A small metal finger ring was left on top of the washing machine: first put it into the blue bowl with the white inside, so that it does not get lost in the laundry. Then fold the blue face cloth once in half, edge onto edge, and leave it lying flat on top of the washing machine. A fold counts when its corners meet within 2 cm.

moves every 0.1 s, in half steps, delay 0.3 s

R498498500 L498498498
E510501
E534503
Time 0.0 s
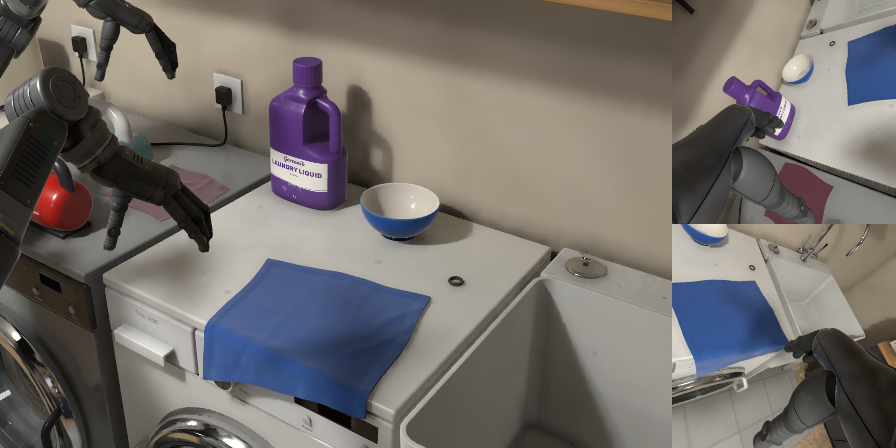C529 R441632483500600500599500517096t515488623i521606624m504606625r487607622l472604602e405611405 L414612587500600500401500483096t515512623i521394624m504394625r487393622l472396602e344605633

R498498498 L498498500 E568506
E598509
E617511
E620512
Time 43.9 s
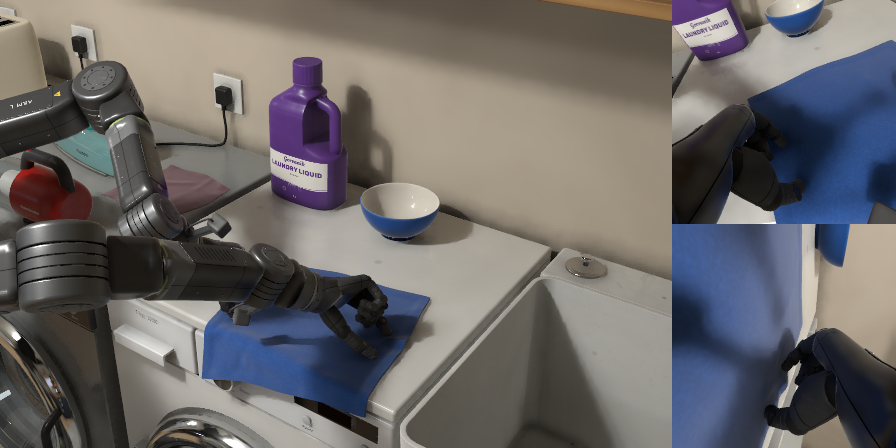C529 R515687502569567471539500592029t514516624i515577625m506544574r490540566l479539559e423619444 L462687526533593486461499408028t516483624i515424625m506457575r490460566l479461559e403619576

Rt501504500 Lt499496500i499505500
Rt501504500i500495500 Lt500496500i500505500
Rt502505500i501495500 Lt499496500i500506500
Ri501495500 Lt499495500i500506500
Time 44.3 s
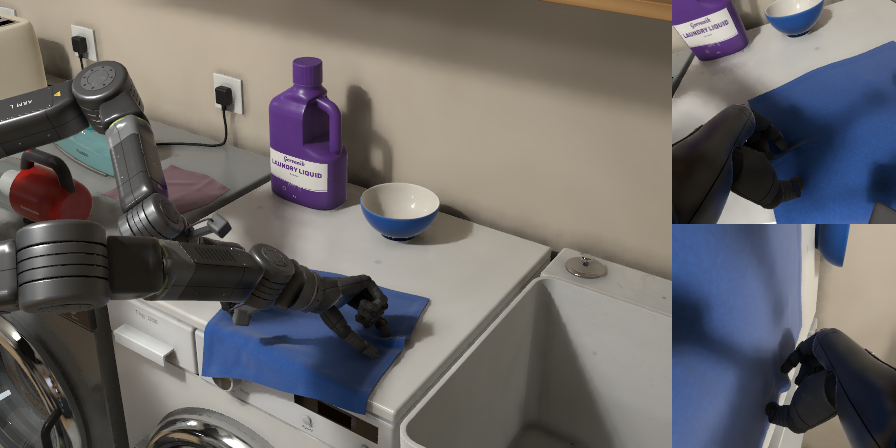C529 R515687502569567471539500592024t514520624i514573625m506543574r490540566l479539559e423619444 L462687526533593486461499408022t516480624i515428625m506457575r490460566l479461559e403619576

Rt501505500i500494500 Lt499495500i500506500
Rt501505500i500495500 Lt499495500i500506500
Rt501505500i501494500 Lt500495500i501506500
Rt501505500i501494500 Lt500495500i501506500
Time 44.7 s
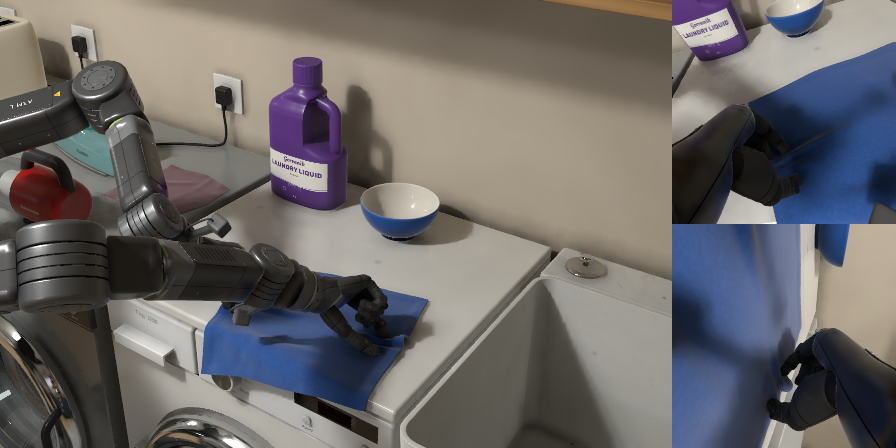C529 R515687502569567471539500592018t514524624i515569625m506543574r490540566l479539559e423619444 L462686526533593486461499408015t515475625i515434626m506457575r490460566l479461559e403619576

Rt501505500i501494500 Lt500495500i501507500
Rt501505500i501493500 Lt499494500i500507500
Rt501505500i501493500 Lt499494499i500507499
Rt501505500i501492500 Lt499493499i501508498
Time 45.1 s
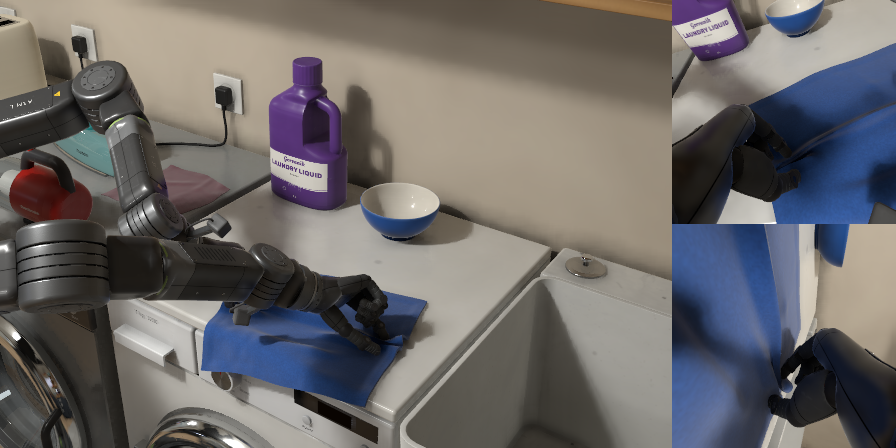C529 R515687502569567471539500592010t514529625i515564626m506543574r490540566l479539559e423619444 L462686526533593486461499408007t516470625i516440626m506457575r490460566l479461559e403619576

R498502500t500506500i501492499 Lt499493499i501508498
Rt500506499i501490498 Lt499497499i500503499
Rt501507500i502490498 Lt500484495i503517494m500500498r500500499l500500499
Rt501508499i501496499 Lt502470487i506530485m500500497r500500497l500500497
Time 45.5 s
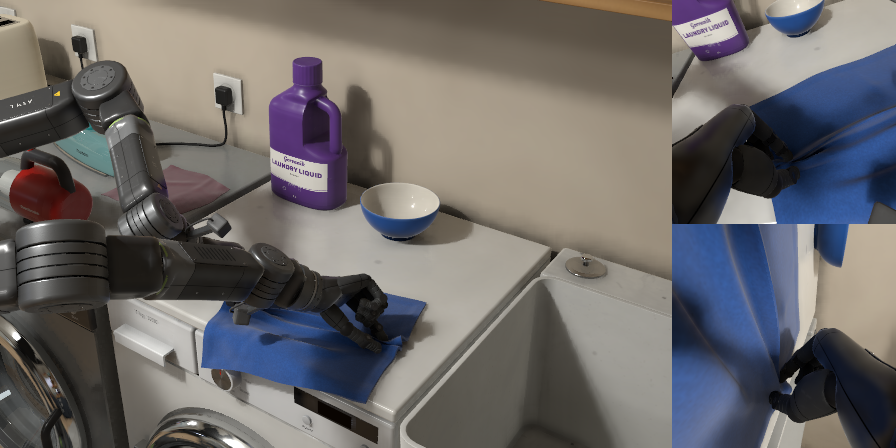C529 R515687503569567471539500592003t515533625i516559627m506543574r490540566l479539559e423619444 L462686526533593486461499408001t516467625i516445626m506457575r490460566l479461559e403619576

Rt502505499i501494499 Lt503462481i508538478m500500497l501500497
Rt503520493i504479492m500500498r500500498l500500499 Lm500500497r500500497
Rt505532485i507466483m500500497r500500497l500500497 Lt503464482m500500497r500500497l501499498
Rt506539480i508460477m500500497l501500497 Lm500500497l501500498
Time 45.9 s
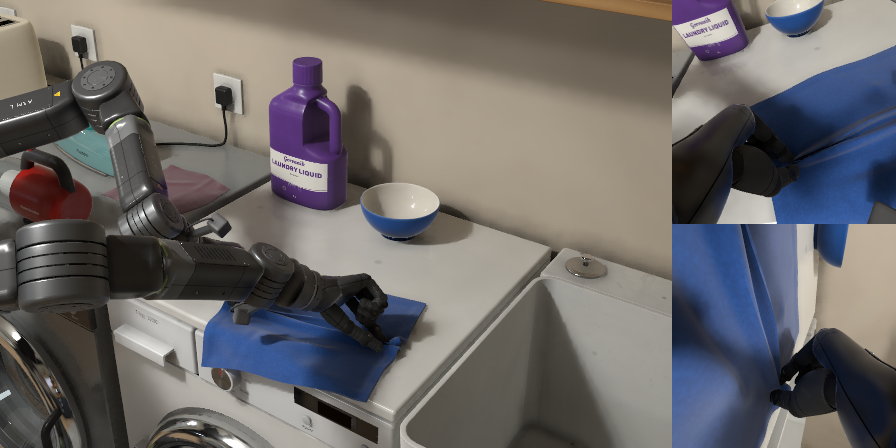C529 R515687503569567471539500592000t514535626i516556627m506543574r490540566l479539559e423619444 L462686526533593486461499408000t517465625i516448626m506457572r490460564l479461558e403619576

Rm500500497r500500497 Lt503463481i508536478m500500497r500500497l500500498
Ri508462477m500500497r500500497l501501498 Lm500500497r500499497l500500498
Rm500500497l500500498 Lm500500497l500500498
Rm500500497r500500497l500500498 Lm500500497r500499497l500499498
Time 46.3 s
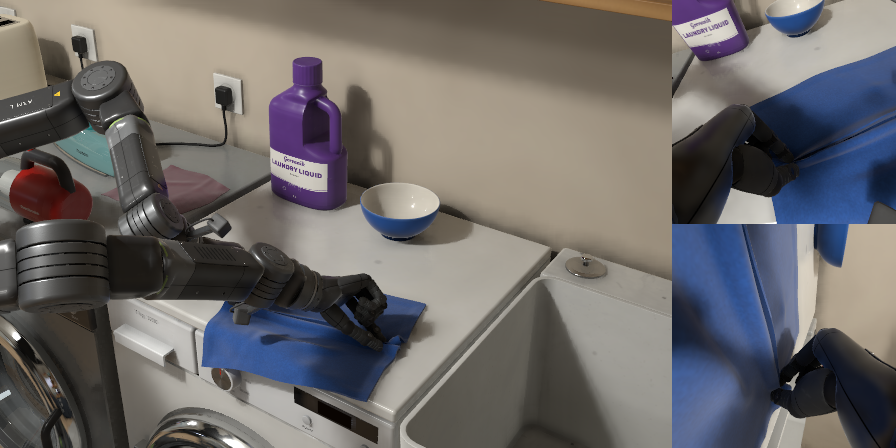C529 R515687503569567471539500592000t514536625i516553626m506544571r490540563l479540557e423619444 L462686526533593486461499408000t517464624i517448626m506457569r490460561l479461555e403619576

Rm500500497r500500497l500500498 Lm500500497
R498490500m500500497l500501498 L498488500m500499498r500499498l500499499
R498472500m500500497r500501497l500501498 L498468500m500499498l500499499
R493454494m500500497l500501498 L496452499500502498500m500499499r500499499
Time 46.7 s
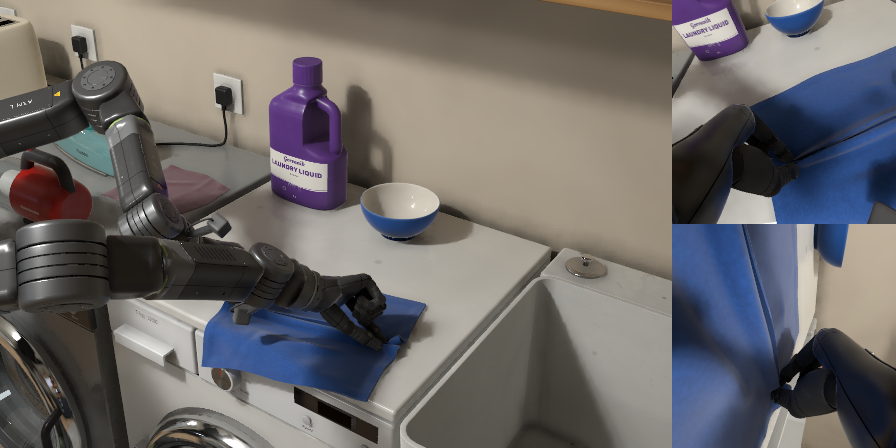C529 R515687503569567471539499592000t514536625i516553626m506544568r490540560l479540554e423619444 L462686526533593486461499408000t517464624i517448626m506456565r490459558l478460552e403619576

R485444488500502500500m500501498 L492446498500504498500m500499499r500499499l500499499
R475444477500508500500r499501499l500501499 L485446494500508500500e488468507
R465444466500516500500m500501499 L482446489500514500500r500499499
R459446458500518500500r499502499 L479446486500518500500
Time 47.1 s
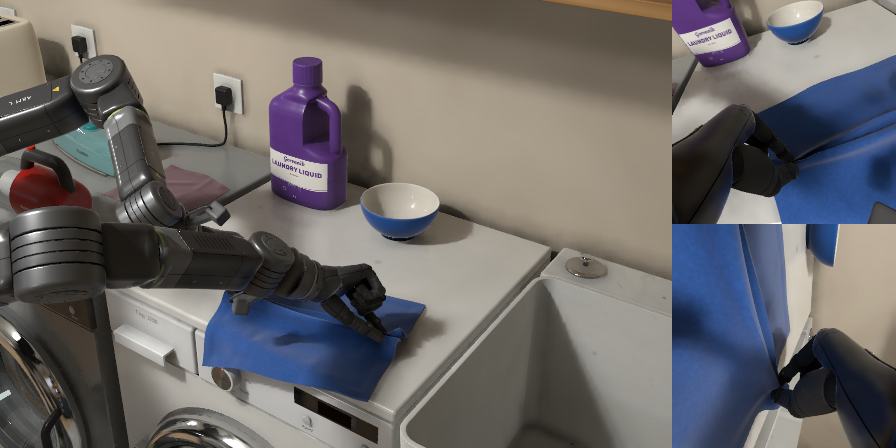C529 R515681502569567471539500592000t514536625i517553626m506544564r491541557l478541552e422615444 L462680525533593485460500408000t517464624i517448626m506455563r490458556l478459551e403616577

R458450456498518501500 L477448486500520500500
R458448456498520501500e476472459 L479448486500518500500
R456448456500520500500e474478456 L479448486500518500500e484470512
R458450456500518500500e473474462 L477450486500518500500
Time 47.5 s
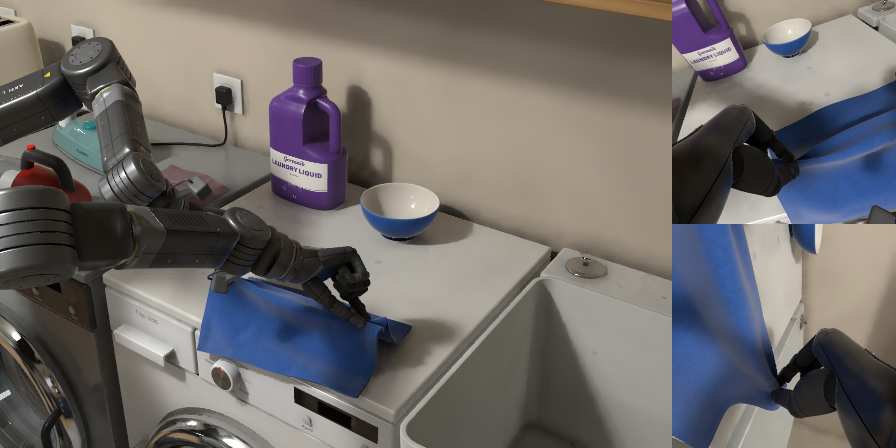C529 R507670494565567465548499588000t514536625i517553626m506545563r490542556l478542551e418606437 L458669523531593482451500413000t517464624i517448626m506455563r490457556l478458551e400610579

R458444456500518500500e469466469 L477446484500518500500
R457446458500520502500e473476468 L477450486500520500500
R458450456498520501500e477490461 L477452486498520500500
R464456462498516500500 L480456489498516500500
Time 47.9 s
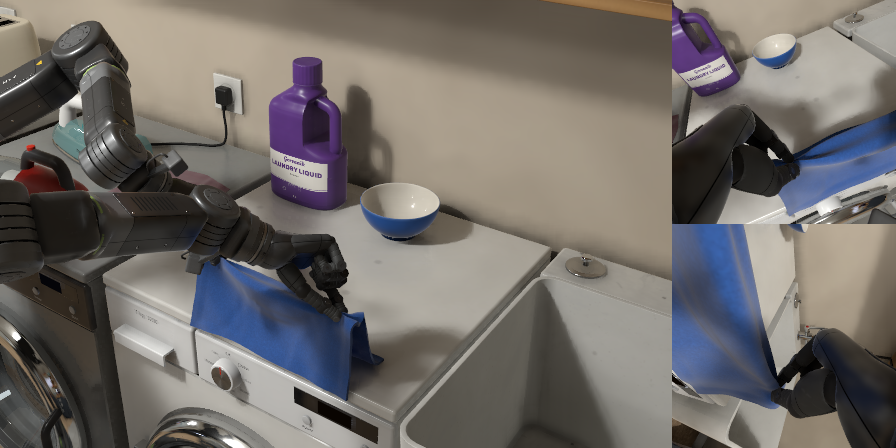C529 R499660484560567456559499580000t513536625i517552626m506545563r490543556l478542551e412600428 L454659519529593479440500420000t517464624i517448626m506455563r490457556l478458551e396604582

R472466472500512500500 L486466492500512500500
R482478483500508500500 L491478496
hold
hold
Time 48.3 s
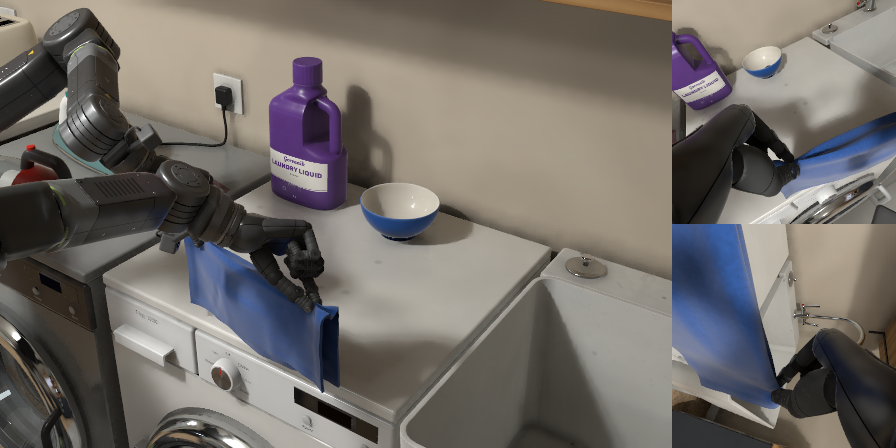C529 R490650476554567449569499573000t513536625i517552626m506545563r490543556l478542551e406596420 L450649516526593475431500428000t518464625i517449626m506455563r490457556l478458551e393599584

hold
hold
hold
R511504515 L511506515
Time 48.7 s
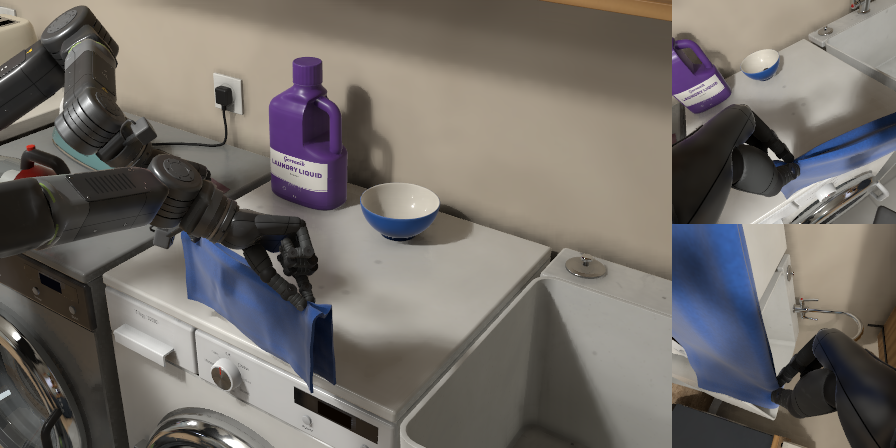C529 R489648474553567448571499571000t513536625i517552626m506545563r490543556l478542551e404594419 L449648516526593474429500429000t518464625i517449626m506455563r490457556l478458551e392598584

R525514529 L525516529
R537524542 L537524542
R542526546 L540526545
R542524546 L540526545
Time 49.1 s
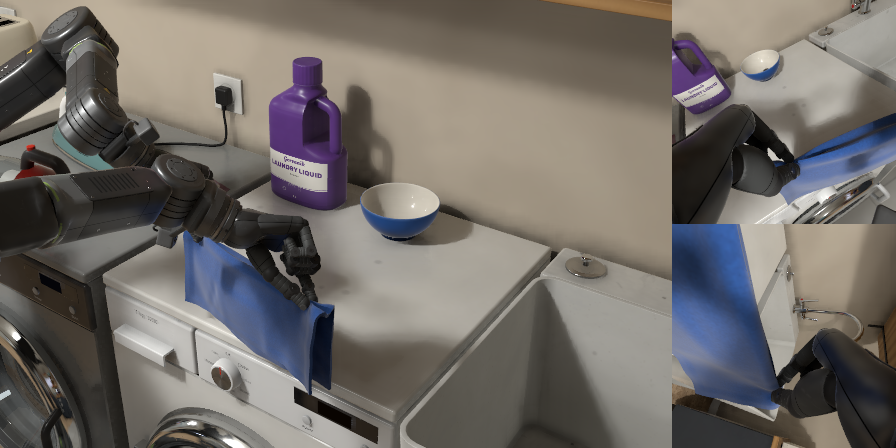C529 R491649475553567448571499571000t513536625i517552626m506545563r490543556l478542551e405595420 L451649517526593475429500429000t518464625i517449626m506455563r490457556l478458551e392599585

R540524545500500500500 L540526545
R540526545 L542526546e500522525
R540526545 L541526548e501520519
R542526546 L542526546e501522519
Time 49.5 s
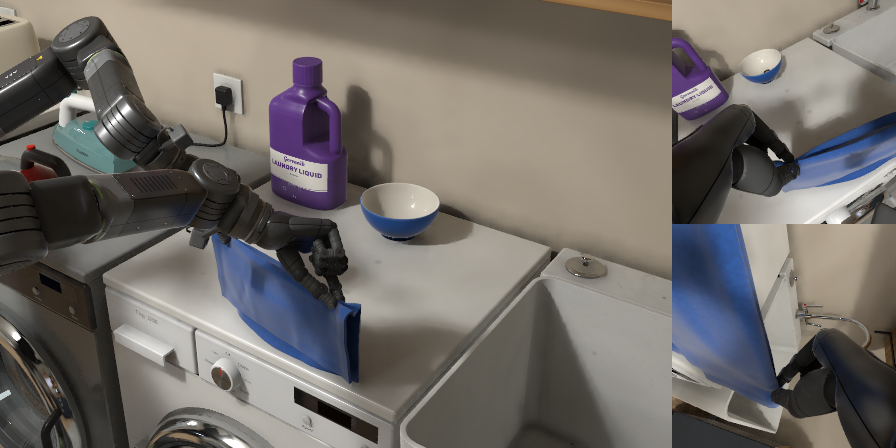C529 R500655485552567448571500571000t513536625i517552626m506545563r490543556l478542551e412598430 L460655526525593474429500429000t518464625i517449626m506455563r490457556l478458551e393604590

R540528545 L540528545
R540532543 L538532543
R541528542e525560554 L540530543e504520509
R539532541e523566554 L540532543e506528510
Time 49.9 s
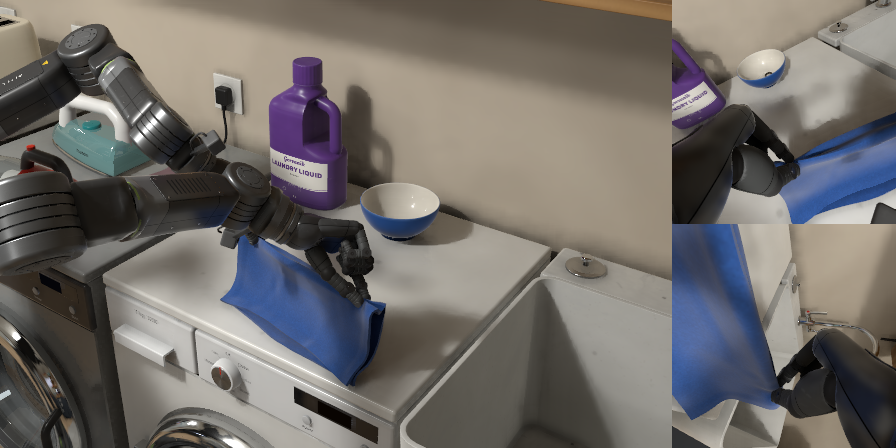C529 R509661494552567447571500570000t513536625i517552626m506545563r490543556l478542551e418604443 L469661536525593474429500429000t518464625i517449626m506455563r490457556l478458551e394609595

R538536539 L538534539e508534508
R536536538501498496500 L536538538e509534506
R534536538501496494500 L536536538
R532538535504494491500 L534538538
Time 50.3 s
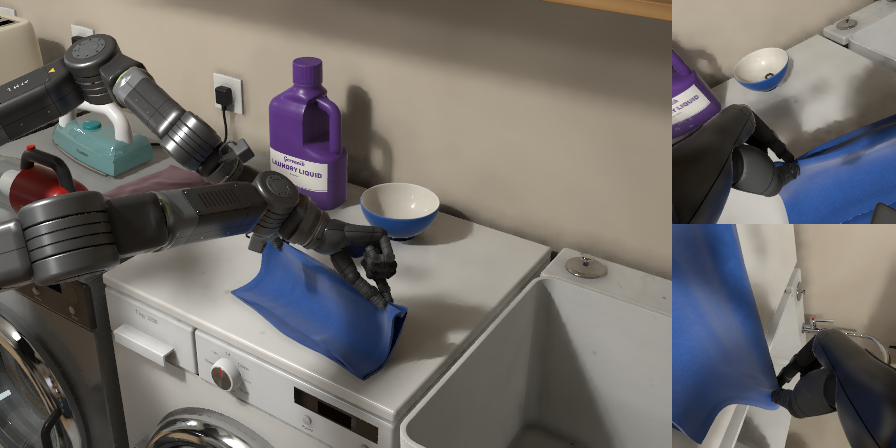C529 R518669503552567447571500570000t513536625i517552626m506545563r490543556l478542551e423615454 L478668545525593474429500429000t518464625i517449626m506455563r490457556l478458551e394614598

R531540533507492489500 L532538535
R526536527507492489500 L527536530
R521532522506490491500 L525532525
R514526516506488491500 L518526519
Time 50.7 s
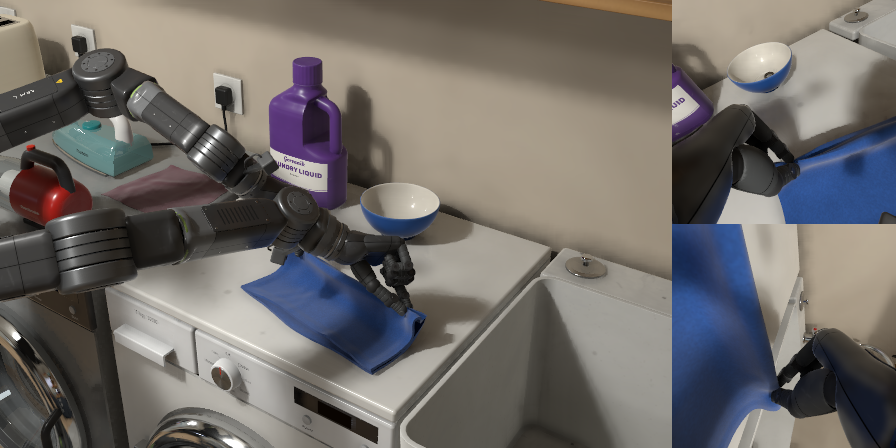C529 R526677511556566450569496572000t513536625i517552626m506545563r490543556l478542551e424627466 L486677553525593474429500429000t518464625i517449626m506455563r490457556l478458551e396620599

R510520511506488493500 L513520514
R505510503505492495500 L506510508
R500502500
hold
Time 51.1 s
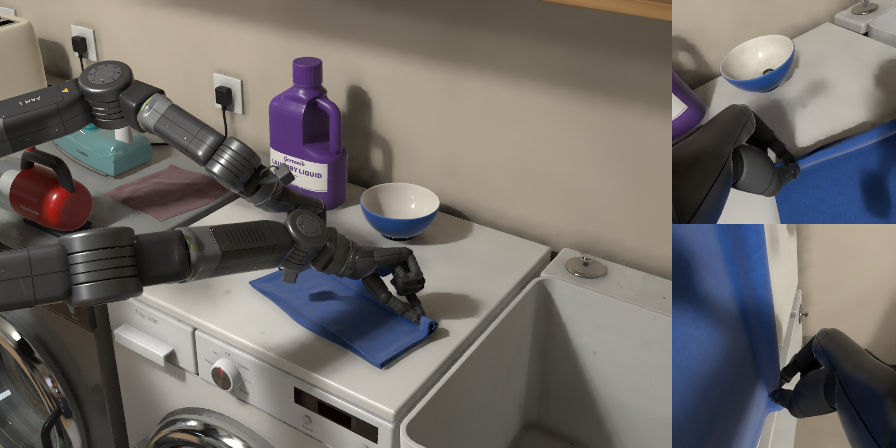C529 R531684516563565458563489577000t513536625i517552626m506545563r490543556l478542551e424636471 L491683558525593474429500429000t518464625i517449626m506455563r490457556l478458551e397626599

hold
hold
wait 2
R495498495 L499498498
L499498496
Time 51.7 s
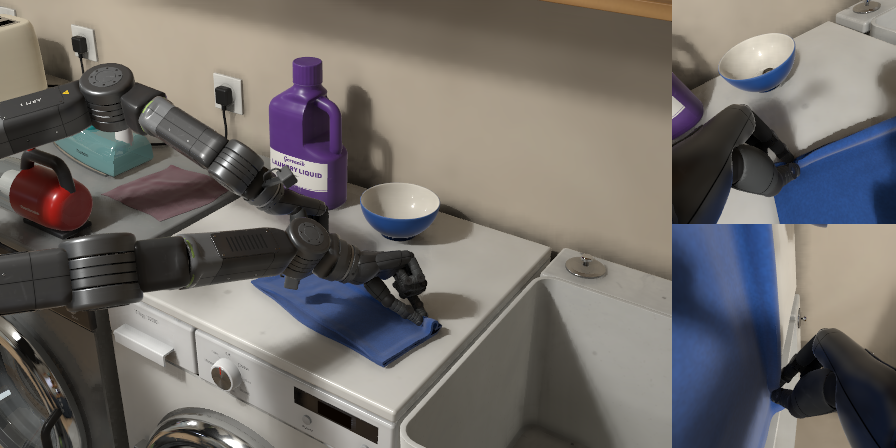C529 R532685517565565460561487578000t513536625i517552626m506545563r490543556l478542551e424638471 L492685558526593474429500429000t518464625i517449626m506455563r490457556l478458551e397627599

hold
hold
hold
Rt506534483i506467481m500500501r500500501 L496498499t502467484i507532482m500500501r500500501l500500501
Rt504515493i502487493m500499505r500498503l500500502 Lt499485494i502512494m500501505r500501504l500500503
